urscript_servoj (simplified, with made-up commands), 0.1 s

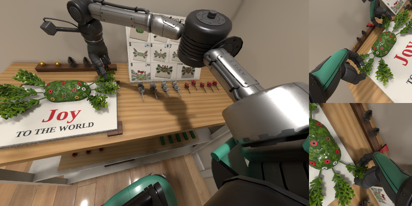R joints 117 18 -100 64 93 -84 37, 622 -71 857, -46 -15 -88, 87 9 -48, 45, tips 15 22 124, 24 80 125, 6 82 125, -10 42 56, -22 41 52. L joints 113 68 -87 101 100 -57 -8, 594 234 922, 7 -5 -100, -76 65 -9, 22, tips 15 -28 124, 24 -65 126, 6 -65 125, -10 -40 66, -22 -39 60. Torso joints 132. Base. Head -30 36. Camera 195 -44 1160, 51 -40 -76, -48 -87 14
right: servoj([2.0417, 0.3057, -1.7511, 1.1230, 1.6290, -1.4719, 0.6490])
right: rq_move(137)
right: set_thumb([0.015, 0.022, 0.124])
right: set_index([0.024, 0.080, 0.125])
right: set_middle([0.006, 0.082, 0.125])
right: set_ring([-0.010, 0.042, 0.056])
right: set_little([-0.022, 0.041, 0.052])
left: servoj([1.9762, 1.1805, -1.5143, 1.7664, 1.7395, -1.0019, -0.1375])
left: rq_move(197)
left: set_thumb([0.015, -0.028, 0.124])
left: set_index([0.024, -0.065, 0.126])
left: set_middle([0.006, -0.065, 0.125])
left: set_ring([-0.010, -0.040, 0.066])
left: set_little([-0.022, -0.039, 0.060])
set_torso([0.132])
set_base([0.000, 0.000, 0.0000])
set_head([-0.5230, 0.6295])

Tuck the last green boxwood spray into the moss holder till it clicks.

right: servoj([2.0387, 0.2943, -1.7488, 1.1220, 1.6263, -1.4719, 0.6605])
right: rq_move(175)
right: set_thumb([0.016, 0.038, 0.121])
right: set_index([0.023, 0.072, 0.124])
right: set_middle([0.006, 0.074, 0.124])
right: set_ring([-0.011, 0.042, 0.056])
right: set_little([-0.021, 0.041, 0.052])
left: rq_move(195)
left: set_index([0.024, -0.066, 0.125])
left: set_little([-0.021, -0.039, 0.060])
set_base([0.000, 0.000, -0.0004])
set_head([-0.5214, 0.6290])
